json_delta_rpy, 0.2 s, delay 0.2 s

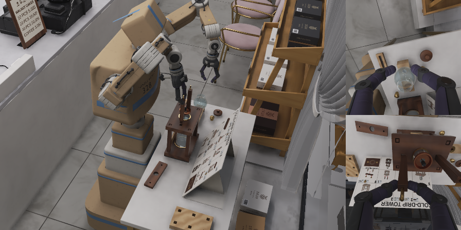R 288 -88 362, 26 0 -97, 0 100 0, 11, tips 0 -15 144, 0 12 144. L 321 349 190, 0 0 -100, 98 -18 0, 26, tips 0 22 146, 0 -21 146. Base. Camera 611 -1435 1483, -20 72 -66, 95 31 5

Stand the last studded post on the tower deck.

{"right": {"position": {"x": 0.0, "y": -0.5, "z": -3.4}, "rotation": {"roll": -0.2, "pitch": -0.2, "yaw": -0.2}, "grip": 0.00}}
